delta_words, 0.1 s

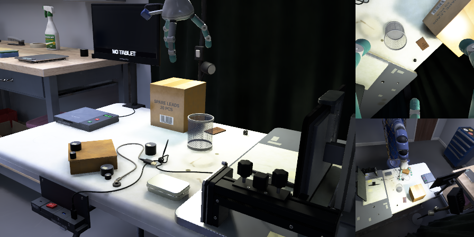R 17 103 1003, 16 96 22, 38 -27 88, 135, tips 0 -76 147, 66 38 147, -66 38 147. Camera 392, 0 31 95, 100 -2 0

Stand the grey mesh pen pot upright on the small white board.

R right 45 down 2 near 14 tipaway 3 cw 10 tipleft 1 close 1t500500500i499500500m501500500
